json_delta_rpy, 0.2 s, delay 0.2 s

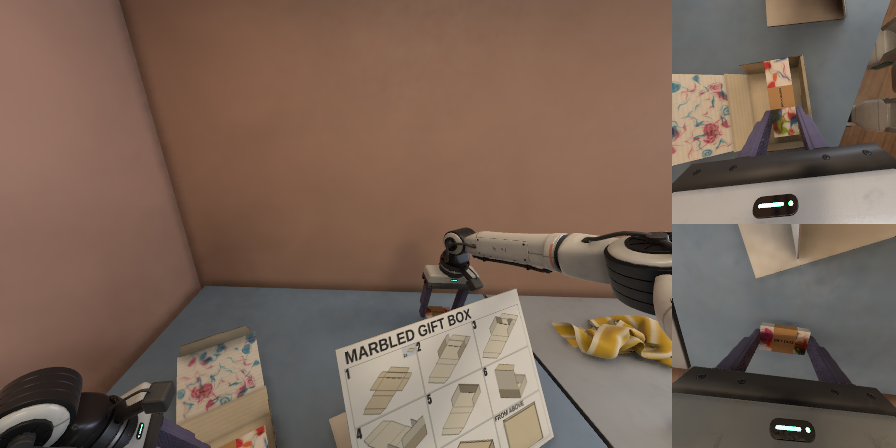R 562 -489 71, 10 -4 -99, 35 94 0, 84. L 393 124 81, 4 -37 -93, -99 -12 0, 44. Base. Camera 158 -29 583, 88 -29 -39, -31 -95 0

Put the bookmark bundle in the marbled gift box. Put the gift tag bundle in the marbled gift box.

{"right": {"grip": 0.57}, "left": {"position": {"x": 0.7, "y": 1.4, "z": -24.8}, "grip": 0.26}}
